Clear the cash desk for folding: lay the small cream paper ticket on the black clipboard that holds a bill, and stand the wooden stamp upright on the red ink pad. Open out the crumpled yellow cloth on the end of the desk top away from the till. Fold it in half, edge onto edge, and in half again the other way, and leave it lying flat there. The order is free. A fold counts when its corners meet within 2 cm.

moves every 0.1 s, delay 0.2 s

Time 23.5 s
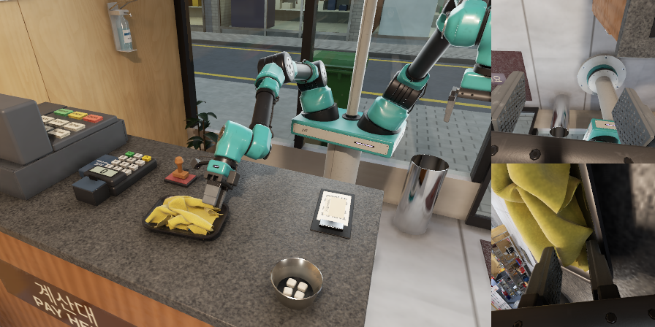C530 R475634426469570436530571563029 L626574418500600500417500556094

hold
R500495501501500499500
R501490502502499499500
R502484504504496501500
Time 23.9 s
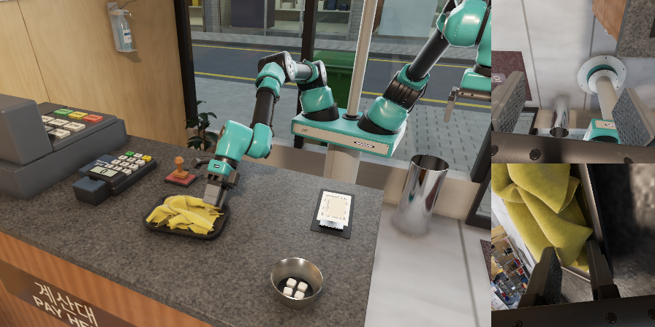C530 R475634426470571436530570564029 L626574418500600500417500556094

R502482505507492504500
R504485506510484509500
R505491507513475514500
R504493508515470517500
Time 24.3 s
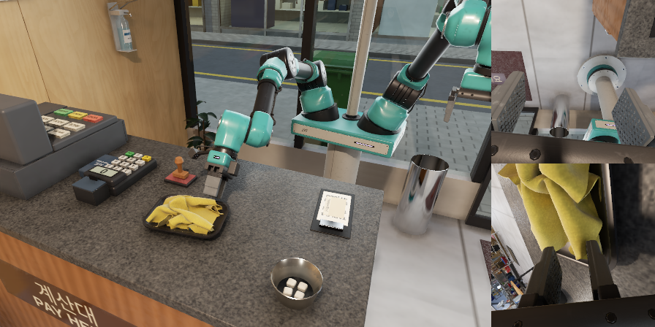C530 R476627428473575439521566572029 L626574418500600500417500556094

R504494508516468518511
R504496508515467518500
R504498508514467518500
R504499507513466517500
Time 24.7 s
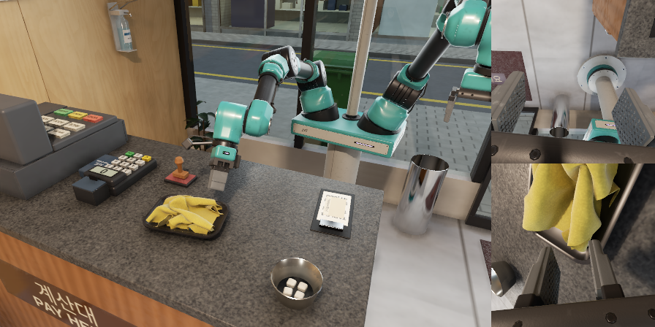C530 R478625431479582446471548583038 L626574418500600500417500556094

R505501507512466516500
R504503507511466516500
R504503507510467515500
R503502505508474511500
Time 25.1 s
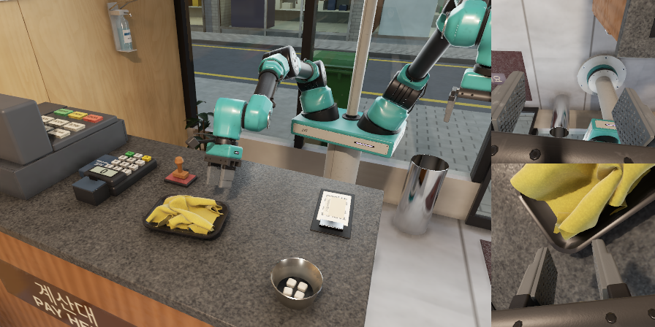C530 R480625434484586452423519561040 L626574418500600500417500556094

R502501504506481508500
R501501502503490504500
hold
hold
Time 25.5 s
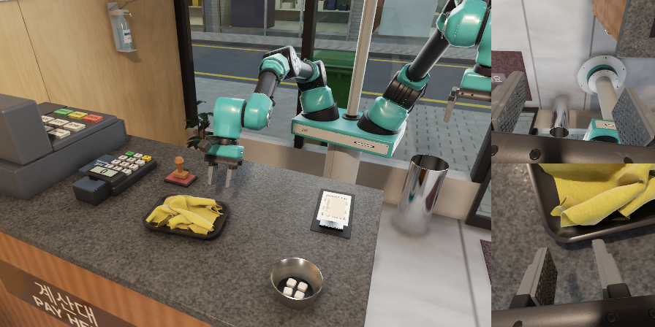C530 R481625436486589457405501532040 L626574418500600500417500556094

R498500492495501502490
R496500483489501504500
R494502476484500506500
R492503472481500506500
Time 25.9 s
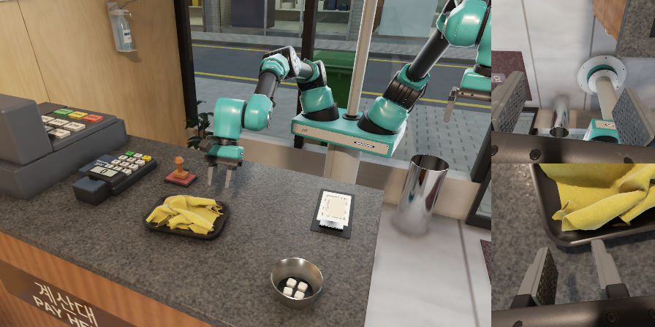C530 R480625434484586452405500531034 L626574418500600500417500556094

R493510475486500504500
R495516482492500503500
R496518489
R497517494
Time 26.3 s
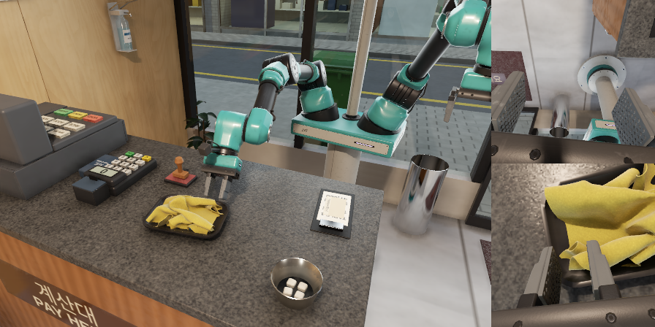C530 R478627424479574436405500531030 L626574418500600500417500556094

R499513497
R500508498
hold
R500502500
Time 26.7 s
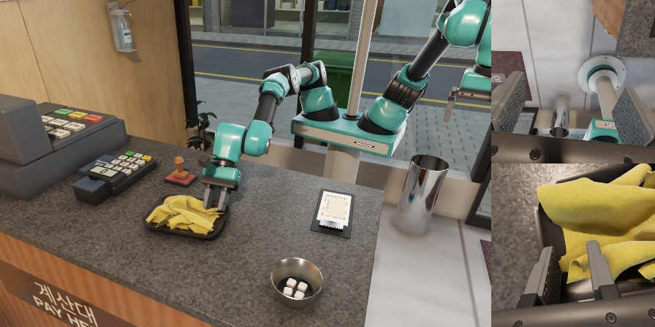C530 R476635421478572434405500531030 L626574418500600500417500556094

hold
hold
hold
R500502500
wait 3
R500503500
R501503500500500500490
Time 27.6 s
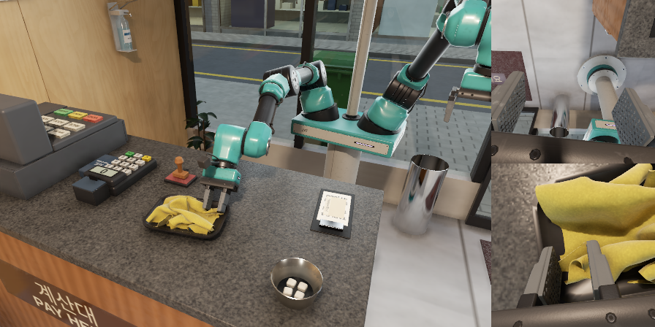C530 R476635421478572434405500531030 L626574418500600500417500556094

R501502500500500500490
R501502500501500500490
R500501500501500500490
R500502500500500500490
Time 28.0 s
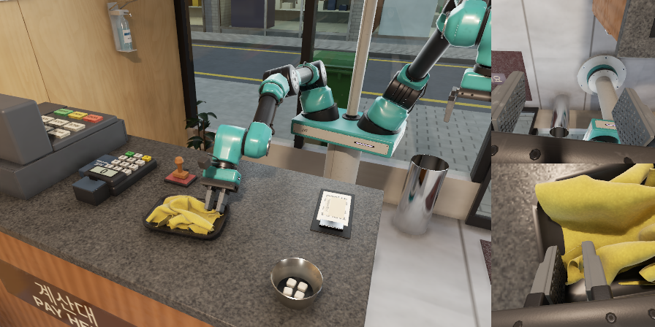C530 R477636421478572434405500531021 L626574418500600500417500556094

R500501500500500500494
R500502500500500500495
hold
hold
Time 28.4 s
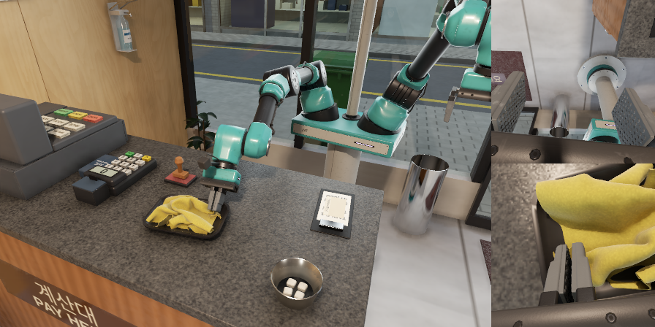C530 R477636421478572434405500531003 L626574418500600500417500556094

hold
hold
hold
R500503500
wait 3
R500502500
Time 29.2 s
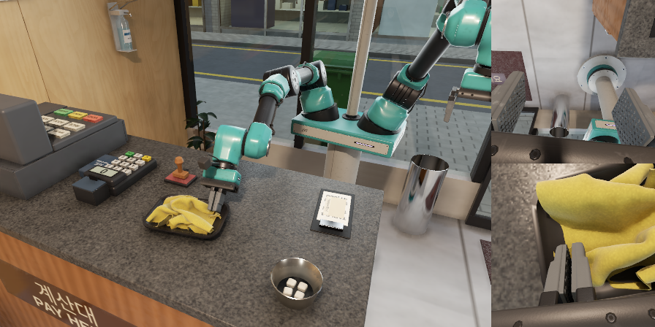C530 R476636421478572434405500531003 L626574418500600500417500556094

hold
hold
hold
R500503500
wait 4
R501502500
hold
R500503500
hold
hold
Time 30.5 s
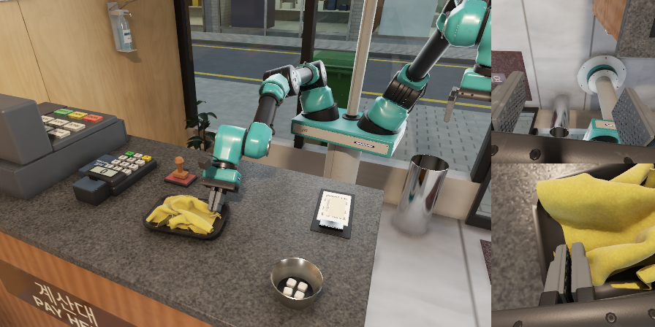C530 R477636421478572434405499531003 L626574418500600500417500556094

R500502500
hold
hold
hold
R500503500
hold
hold
R500502500
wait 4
R500503500
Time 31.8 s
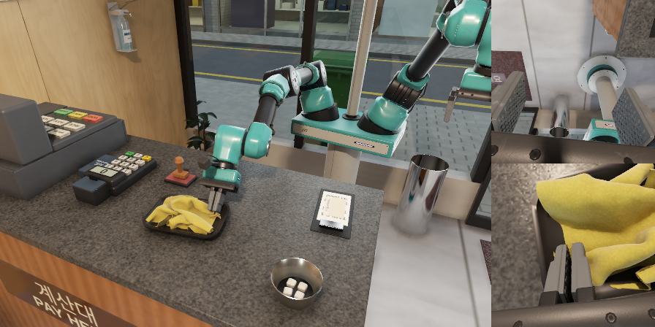C530 R476636421478572434405500531003 L626574418500600500417500556094

hold
hold
R501502500
hold
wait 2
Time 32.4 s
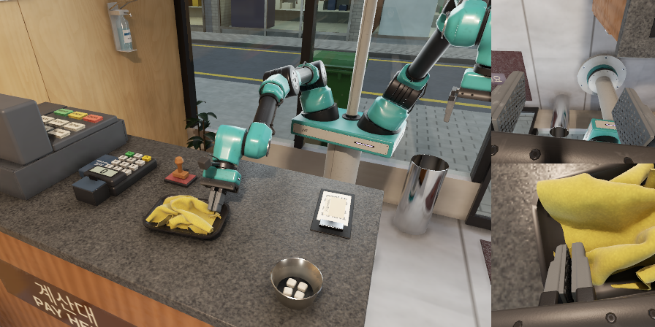C530 R477636421478572434405500531003 L626574418500600500417500556094

R500503500
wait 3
R501502500
hold
hold
R500502500
hold
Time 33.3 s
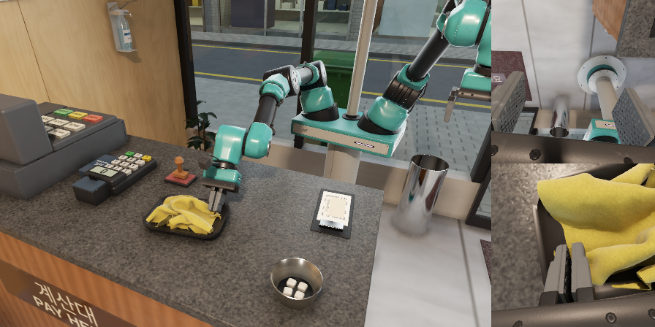C530 R477636421478572434405499531003 L626574418500600500417500556094

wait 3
R500497500
R500493501
R501485502
R501476503
R502468504
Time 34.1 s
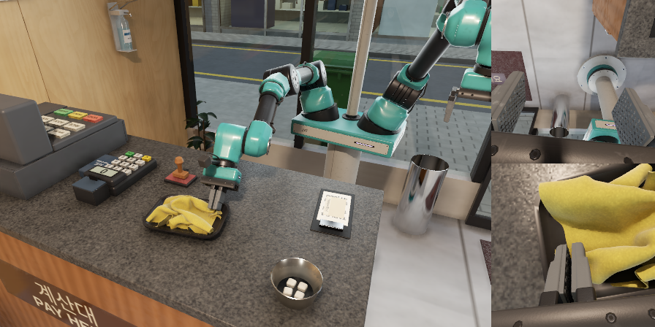C530 R477634421478572434405500531003 L626574418500600500417500556094

R503465506
R503459507
R504456509
R505454510
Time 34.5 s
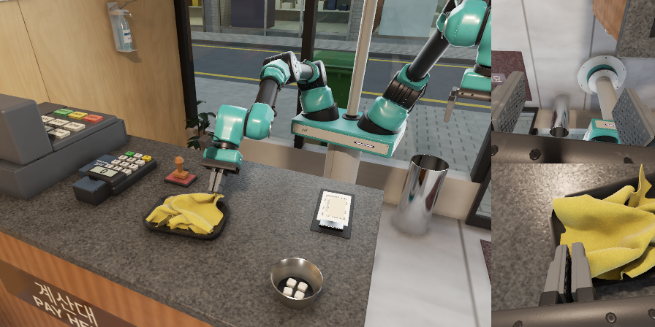C530 R478622423478572434405499531003 L626574418500600500417500556094

R505453510
R506453509
R508453508500501500500
R512452505499502501500
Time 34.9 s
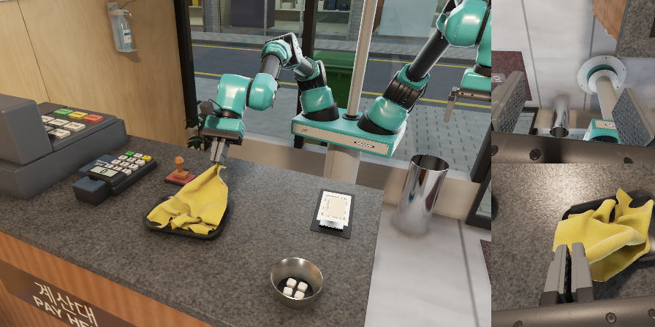C530 R480602427478572434405500531003 L626574418500600500417500556094

R516453503498503501500
R521452501497504502500
R522451500497504502500
R525454500499504502500
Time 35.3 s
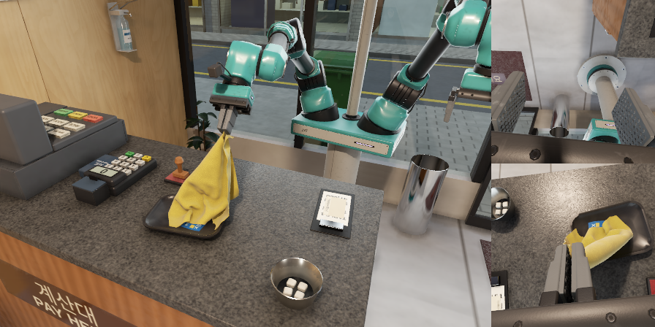C530 R486579430475570433406499535003 L626574418500600500417500556094

R527459502501503501500
R534467507504502499500
R538478513509501497500
R542488516513499496500
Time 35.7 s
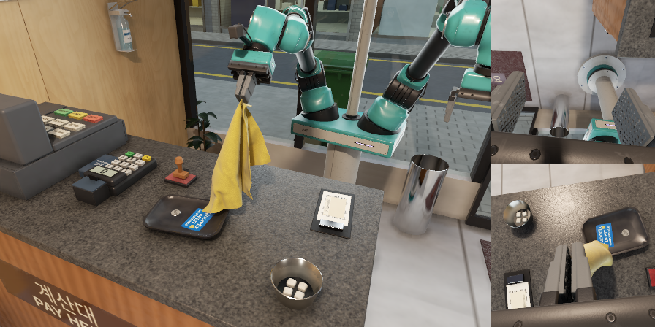C530 R497560430470569434408498540003 L626574418500600500417500556094

R538495517514498496500
R530498514511498497500
R519499509507499497500
R509501504504500498500
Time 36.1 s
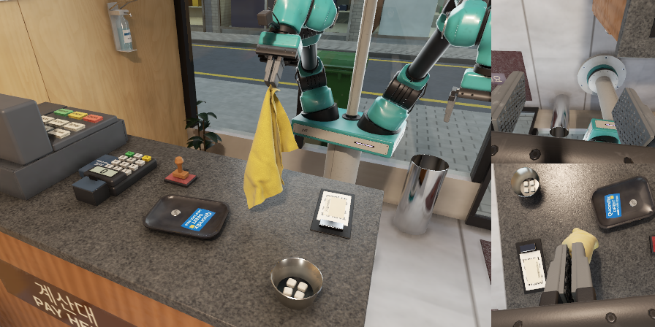C530 R515555437475581447407495538003 L626574418500600500417500556094

hold
hold
hold
hold
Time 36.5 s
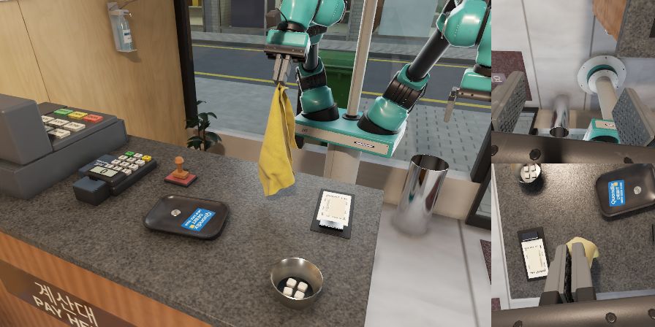C530 R518555439476584451407496537003 L626574418500600500417500556094

hold
hold
hold
hold
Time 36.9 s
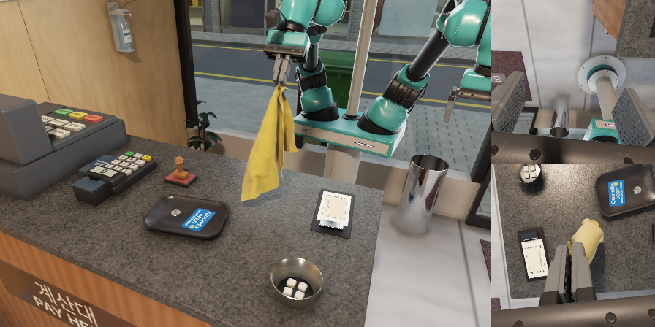C530 R518555439476584451407496537003 L626574418500600500417500556094

hold
hold
hold
hold
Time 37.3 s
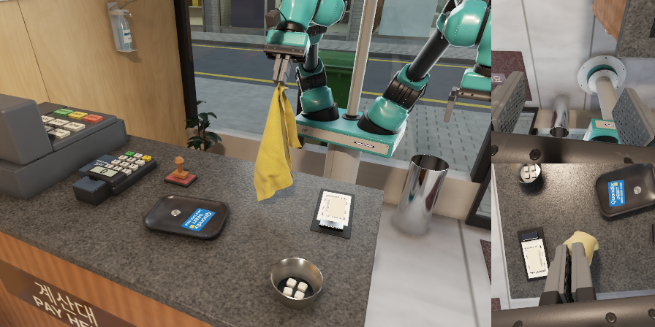C530 R518555439476584451407496537003 L626574418500600500417500556094

hold
hold
hold
hold
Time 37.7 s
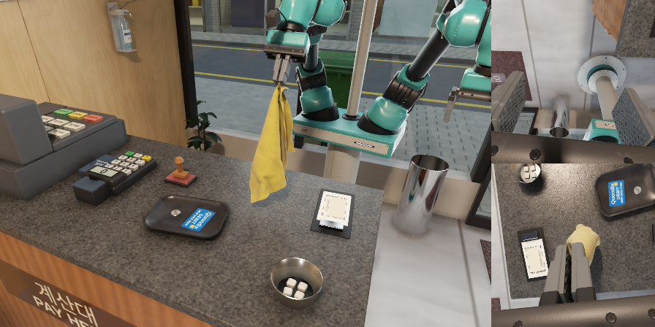C530 R518555439476584451407496537003 L626574418500600500417500556094

hold
hold
hold
hold
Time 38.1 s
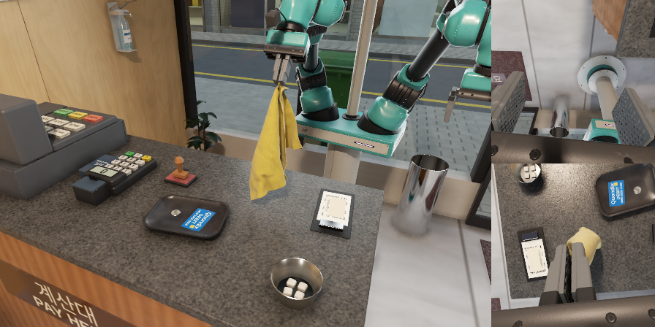C530 R518555439476584451407496537003 L626574418500600500417500556094

hold
hold
hold
hold
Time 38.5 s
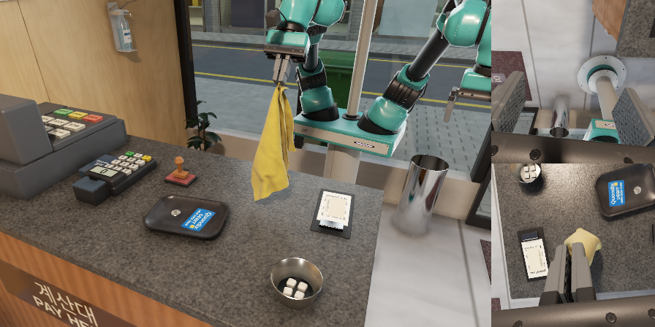C530 R518555439476584451407496537003 L626574418500600500417500556094

hold
hold
hold
hold
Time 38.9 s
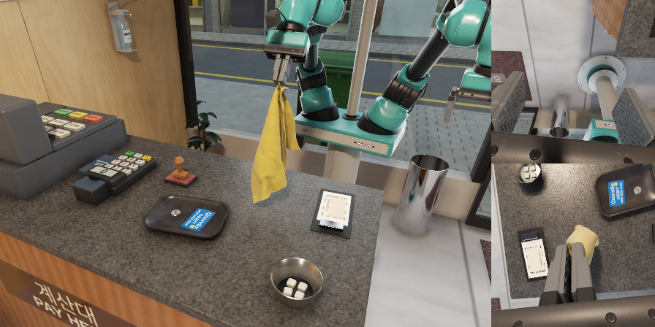C530 R518555439476584451407496537003 L626574418500600500417500556094

hold
hold
hold
hold
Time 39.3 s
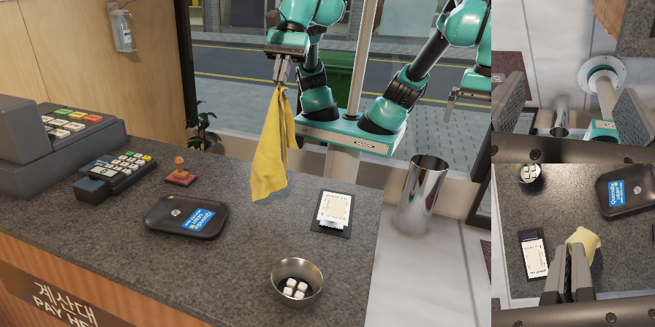C530 R518555439476584451407496537003 L626574418500600500417500556094

hold
hold
hold
hold
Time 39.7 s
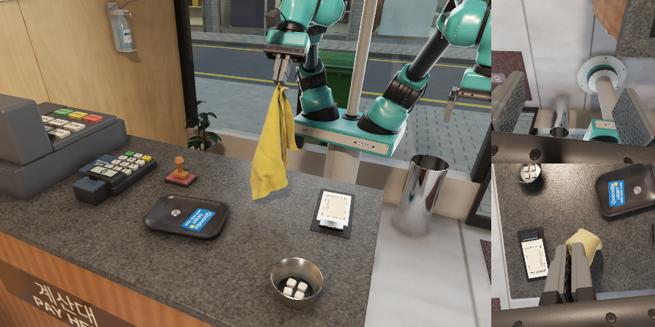C530 R518555439476584451407496537003 L626574418500600500417500556094

hold
hold
hold
hold
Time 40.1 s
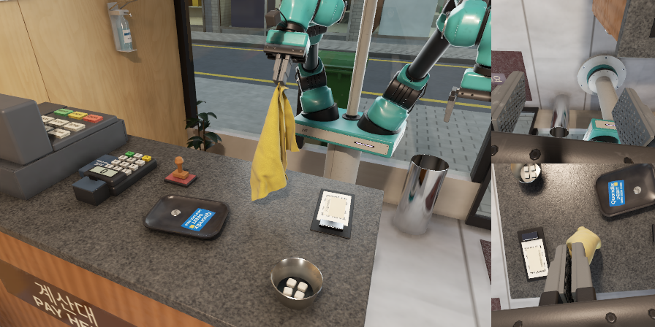C530 R518555439476584451407496537003 L626574418500600500417500556094

R499506500501500499500
R498515501503500499500
R496528501506500498500
R495537501508500496500
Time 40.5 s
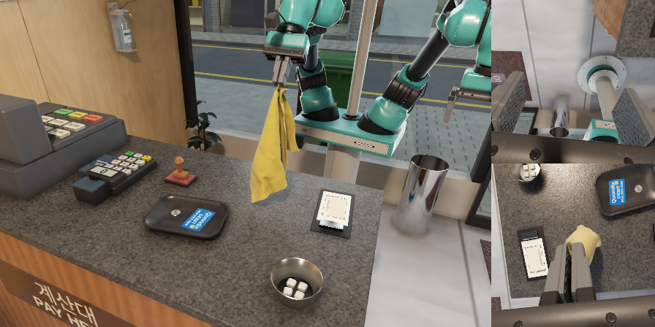C530 R518556439477584452407496537003 L626574418500600500417500556094

R491542503509501495500 L499500500
R487540508509501495500 L497501501500501500500
R481538515511500495500 L490505505500505500500
R477537520512500494500 L482509509500509500500
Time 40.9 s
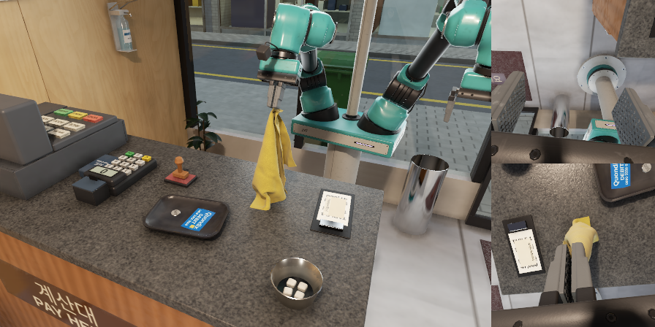C530 R515571439481590461407497537003 L626574418500600500417500556094

R475534523512500494500 L474512513500513500500
R473534524513500494500 L468516515500516500500
R473534524513498495500 L464517517500517500500
R474533524511494496500 L465517517500517500500
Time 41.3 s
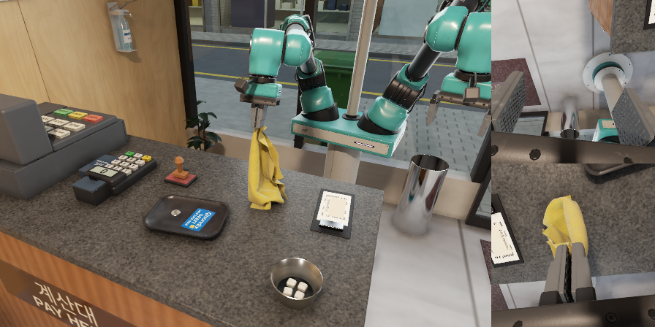C530 R506587447489597477407498537003 L619578422500600500425500566094

R473533524508486497500 L465517517500517500500
R472534523506478499500 L464517517500517500500
R473534522504471500500 L464517517500517500500
R473533522503467500500 L465517517500517500500
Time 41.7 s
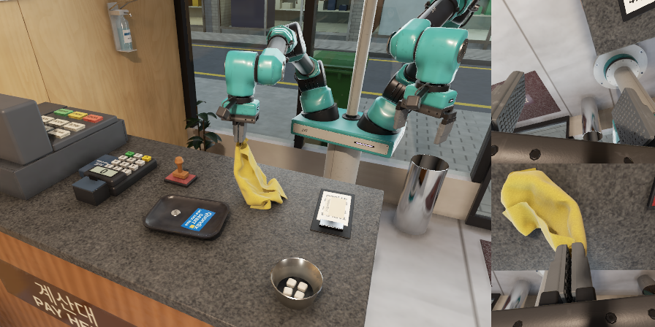C530 R494601458497600492404499526003 L604585430500600500444500583094

R472534523502465500500 L464517517500517501500
R472534522502464500500 L464518517500517501500
R472534522502465501500 L464518517500517500500
R473534522502466501500 L465517517500517500500
